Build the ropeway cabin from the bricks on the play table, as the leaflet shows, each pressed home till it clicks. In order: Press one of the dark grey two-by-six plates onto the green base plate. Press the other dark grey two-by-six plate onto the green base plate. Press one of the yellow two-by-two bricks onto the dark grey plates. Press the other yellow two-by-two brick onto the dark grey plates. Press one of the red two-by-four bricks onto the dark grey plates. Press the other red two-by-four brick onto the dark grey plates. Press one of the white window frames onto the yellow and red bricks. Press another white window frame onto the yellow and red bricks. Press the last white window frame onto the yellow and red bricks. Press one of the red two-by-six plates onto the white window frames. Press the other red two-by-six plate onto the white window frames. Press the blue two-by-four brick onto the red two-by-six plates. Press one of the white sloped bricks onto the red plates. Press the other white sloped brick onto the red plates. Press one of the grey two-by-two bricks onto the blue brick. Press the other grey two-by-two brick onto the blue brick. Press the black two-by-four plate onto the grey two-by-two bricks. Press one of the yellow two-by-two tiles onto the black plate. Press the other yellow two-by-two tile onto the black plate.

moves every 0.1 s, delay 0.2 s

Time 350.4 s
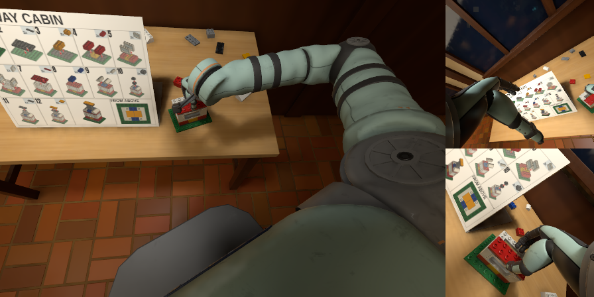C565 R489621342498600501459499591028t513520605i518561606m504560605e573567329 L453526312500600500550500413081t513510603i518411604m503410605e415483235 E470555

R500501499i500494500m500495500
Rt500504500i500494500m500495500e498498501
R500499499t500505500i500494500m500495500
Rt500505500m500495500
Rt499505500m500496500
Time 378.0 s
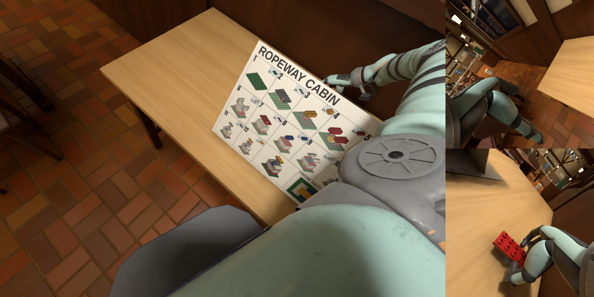C565 R613640375500600500419500559022t513515590i514562591m505537556e604551314 L453526312500600500550500413081t513510603i518411604m503410605e414484235 E470555

R500498499
Rm500500502
hold
hold
R499497498
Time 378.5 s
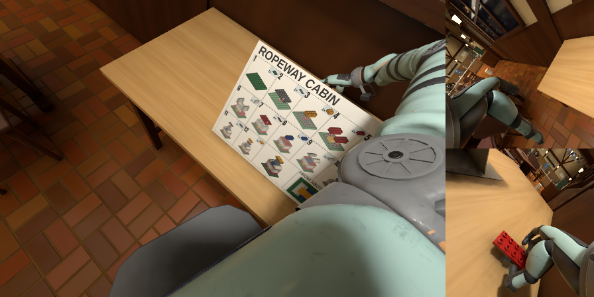C565 R613640375500600501419500559030t513510591i513569591m505537562e604551314 L453526312500600500550500413081t513510603i518411604m503410605e414484235 E470555

R499492498
R500486499
R500479500
R499476500
R499483499
hold
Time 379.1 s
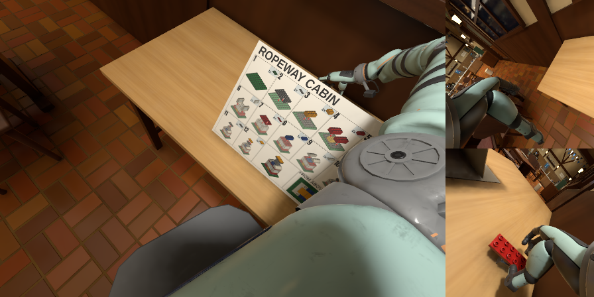C565 R613635375500600501419500559030t513510591i513569591m505537562e605547313 L453526312500600500550500413081t513510603i518411604m503410605e414484235 E470555

hold
R500498499
hold
Rt501497503i500506502m500501504
Rt501486509i500519505m499510521
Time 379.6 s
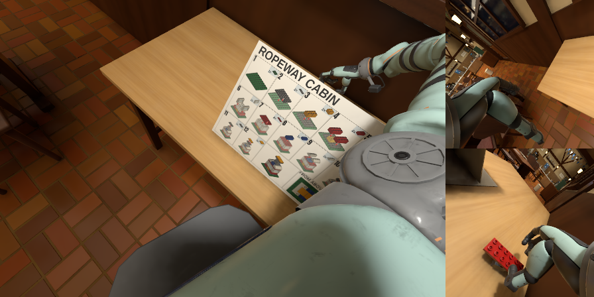C565 R613631375500600501419500559030t513510591i513569591m505537562e606544312 L453526312500600500550500413081t513510603i518411604m503410605e414484235 E470555

Rt501474508i503533501m498539534
Rt500466499i505532497m498566526
Rt499471491m499565508
Ri503511495m500542494
hold
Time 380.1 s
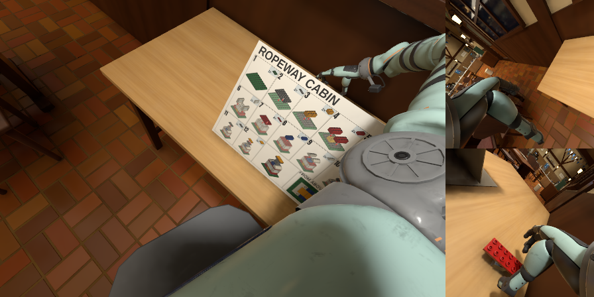C565 R613631375500600501419500559081t514487600i515599594m503568597e606544312 L453526312500600500550500413081t513510603i518411604m503410605e414484235 E470555

Rt500498496
Rt500502501i500498502m500498502
R499498498500502500500t500505505i500492507m500495505
R499497498500504500500t500504504i500491508m500496504
R500497498500507500500t500504503i500496504m500495504
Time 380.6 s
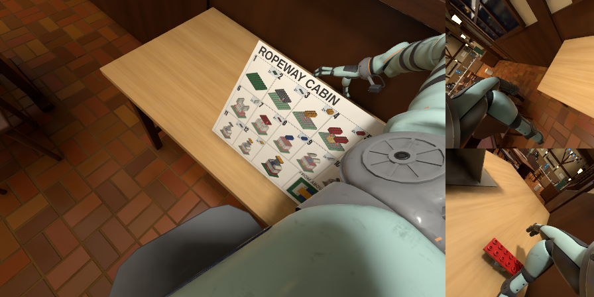C565 R613631375500600501419500559081t513469589i518609590m503610591e606544312 L453526312500600500550500413081t513510603i518411604m503410605e414484235 E470555

R500497498500510500500i500496502m500495504
R499497498500514500500t500502501i500498501m500495503
R499497499500516500500t500502501m500497502
R499497499500516500500t500503502
R499497499500517500500
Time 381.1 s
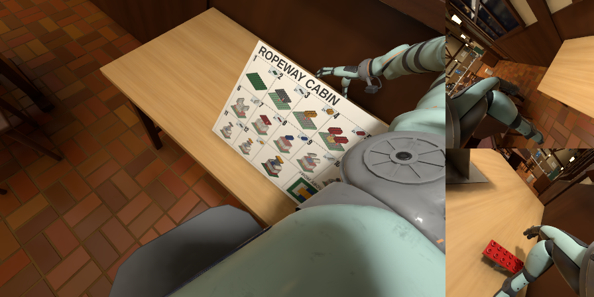C565 R613631375500600500430500571081t513475594i518601597m503602598e608540310 L453526312500600500550500413081t513510603i518411604m503410605e414484235 E470555

R500496499501517500500t500502502
R499497499501517500500t500499500i500498501m500499501
R499497498500517500500t500502501i500497502m500498501
R499497498500516500500t500501501i500501500m500501500
R500497499500516500500i500501499m500501499
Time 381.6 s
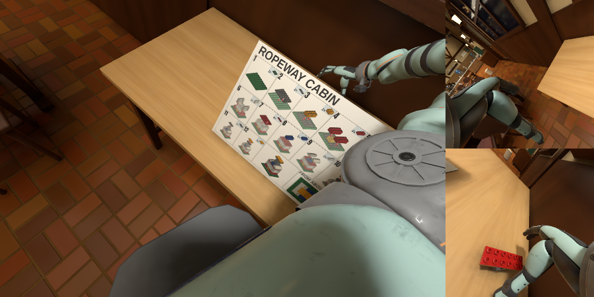C565 R613630375500600500457500590081t513478597i518600598m503601599e610534306 L453526312500600500550500413081t513510603i518411604m503410605e414484235 E470555

R500498499500517500500
R499499499501517500500
R499500498501516500500
R500500497500515500500
R500500497500513500500e504504496
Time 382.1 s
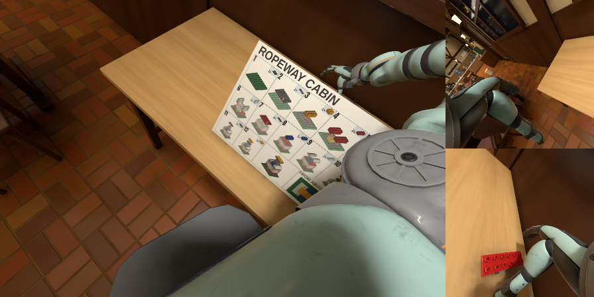C565 R613630375500600501488499599081t513479598i518600598m503601598e611532303 L453526312500600500550500413081t513510603i518411604m503410605e414484235 E470555

R499500498501513500500
R500500498501515500500
R499500499501516500500
R499501498501516499500
R499500498501517499500
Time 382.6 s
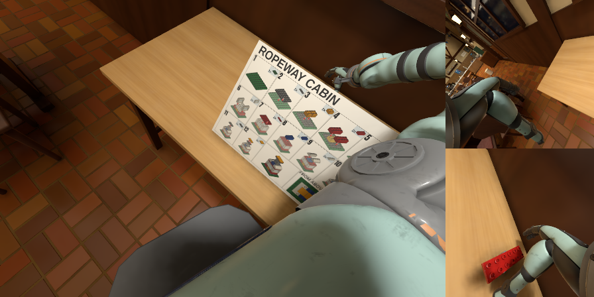C565 R613631374500600501516499599081t513479598i518600597m503601598e613532302 L453526312500600500550500413081t513510603i518411604m503410605e414484235 E470555

R499500498500517500500
R499501497500516500500
R499500497500513500500
R500499499500511499500
R500499499501508499500
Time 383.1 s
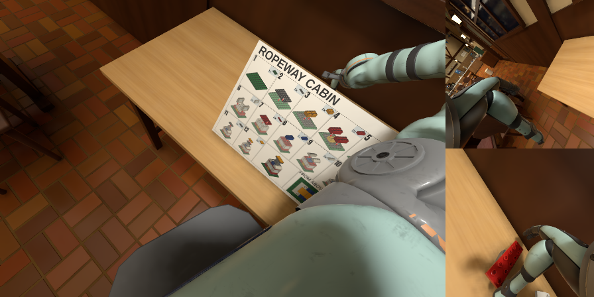C565 R613632374500600501546499589081t513479598i518600597m503601598e612534303 L453526312500600500550500413081t513510603i518411604m503410605e414484235 E470555

R499499499501504500500
hold
R500498499
hold
hold
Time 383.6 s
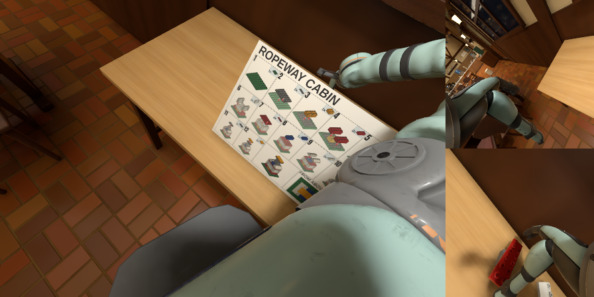C565 R613633374501600502556498582081t513479598i518600597m503601598e612535304 L453526312500600500550500413081t513510603i518411604m503410605e414484235 E470555

R500502499t500502501i500498502m500497502
R501506499t500504501i500499500m500499500
R501507498t500502501i500499501m500499501
R501506498t500502500i500499500
R500505499t500503501i500498501m500499500
R500503499t500499500i500499501m500499501
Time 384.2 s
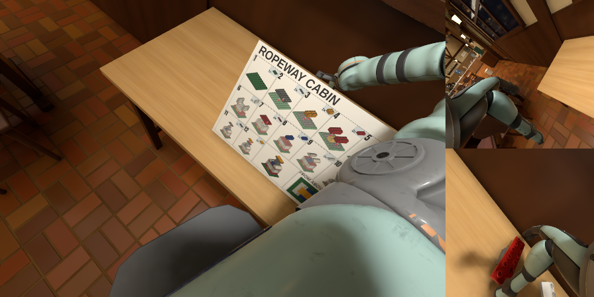C565 R613636373501600502556498583081t513481599i518599598m503600599e612537305 L453526312500600500550500413081t513510603i518411604m503410605e414484235 E470555

Rt500499500m500499500
Rt500502501i500499501m500499501
Rt500499500i500499500m500500501
Ri500501500m500500501
Ri500501499
R499500499i500501500
R498501498
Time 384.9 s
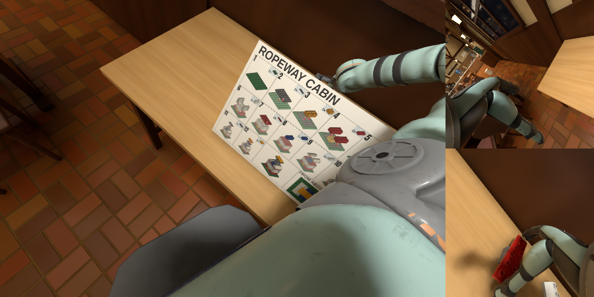C565 R613638374501600502556498583081t513481599i518598599m503599601e611539305 L453526312500600500550500413081t513510603i518411604m503410605e414484235 E470555

hold
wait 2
Rt500506503i500493504m500494503
hold
Ri500493504m500494503
Rt500505503i500493503m500495503
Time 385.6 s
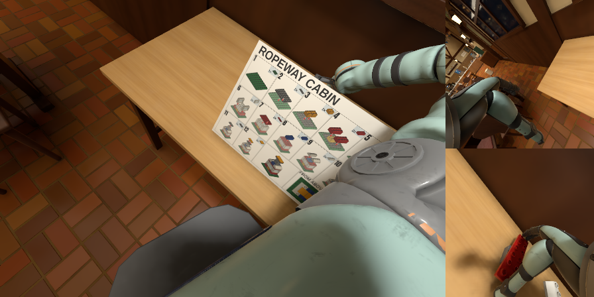C565 R613639373501600502556498583081t513482599i518597600m503598601e611539306 L453526312500600500550500413081t513510603i518411604m503410605e414484235 E470555

Rt500501500i500498501m500495502
Rt500503501i500497501m500499500
Rt500509502i500494502m500499499
Rt500514504i500491503m500498500
Rt500517504i500489503m500496500
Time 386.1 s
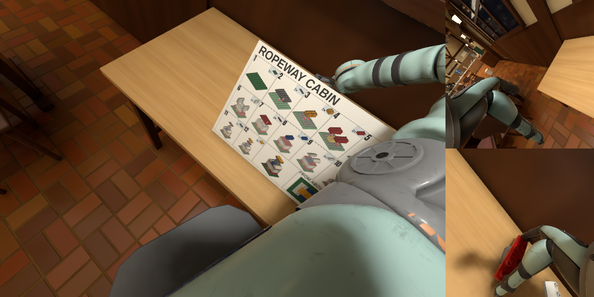C565 R613638374501600502556498583081t513485601i518592603m503591605e611539306 L453526312500600500550500413081t513510603i518411604m503410605e414484235 E470555

Rm500495501
hold
Rm500495501
hold
hold
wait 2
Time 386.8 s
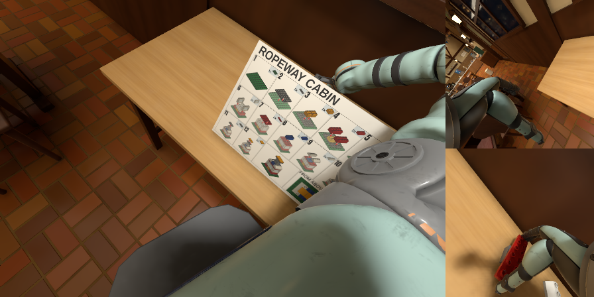C565 R613638373501600502556498583081t513488602i518592603m503592604e611539306 L453526312500600500550500413081t513510603i518411604m503410605e414484235 E470555

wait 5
Rt501513503i499488504m500494501
hold
hold
R500498499
R500497499
R500497499
R500497499
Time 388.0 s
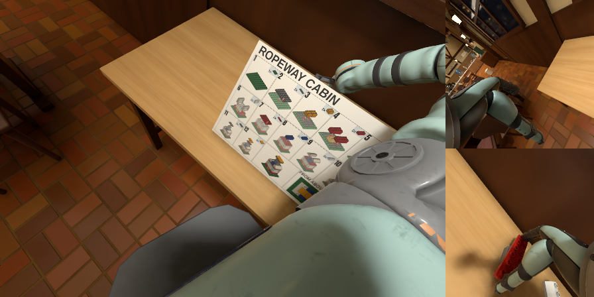C565 R613638374501600502556498583081t514487602i517592603m503592604e611539306 L453526312500600500550500413081t513510603i518411604m503410605e414484235 E470555

Rt499514503
hold
hold
hold
hold
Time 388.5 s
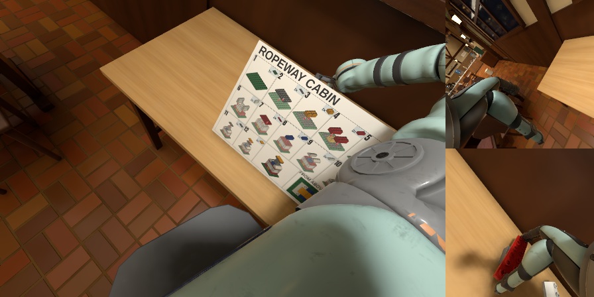C565 R613638374501600502556498583081t513487602i517591603m503591604e611539305 L453526312500600500550500413081t513510603i518411604m503410605e414484235 E470555

hold
hold
Rt498513503i500489503
hold
hold
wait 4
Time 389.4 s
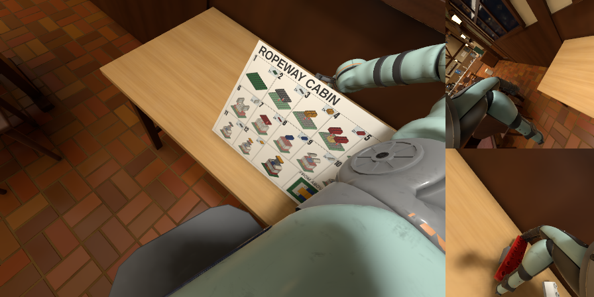C565 R613638374501600502556498583081t512487602i518591604m503591604e611539305 L453526312500600500550500413081t513510603i518411604m503410605e414484235 E470555

hold
hold
R499497499t501514504
R499496499
R500496499
hold
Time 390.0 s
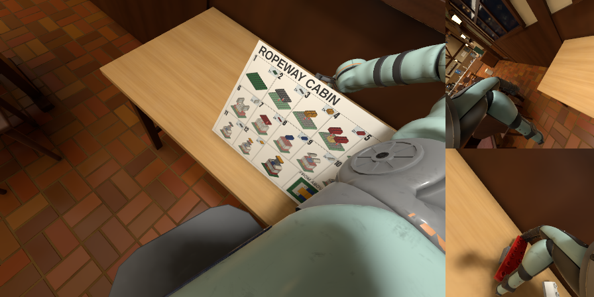C565 R613638374501600502556498583081t512486602i518590604m503591604e611539305 L453526312500600500550500413081t513510603i518411604m503410605e414484235 E470555

hold
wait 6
Rt502515504i499491503
hold
hold
hold
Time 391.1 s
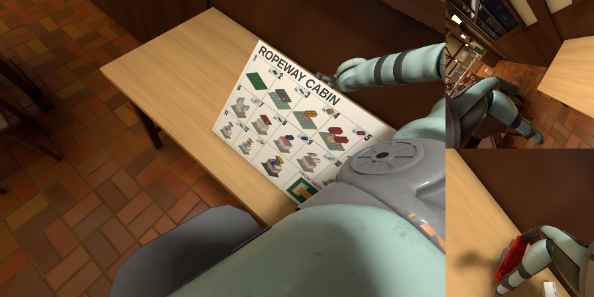C565 R613637374501600502556498583081t512486602i518590604m503591604e611538305 L453526312500600500550500413081t513510603i518411604m503410605e414484235 E470555

Rt500514503i500491502m500494501
Ri501492502m500494501
Rt499513502i501491501m500493501
Rt499511501i500492500m500494500
Ri500492500m500495500
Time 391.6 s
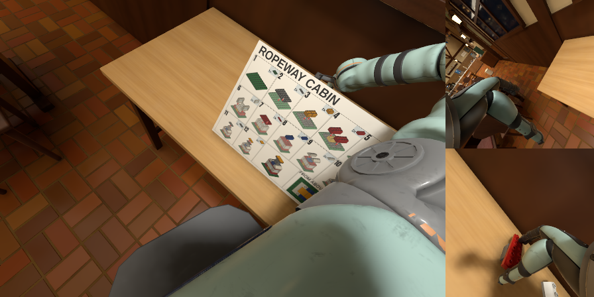C565 R613637374501600502556498583072t514499605i517581606m503586605e611538305 L453526312500600500550500413081t513510603i518411604m503410605e414484235 E470555

Rt500510500i500492500
Rt500510500i500493500m500496500
Ri500494500m500496500
Rt500506499i500494500m500495500
Rm500495500
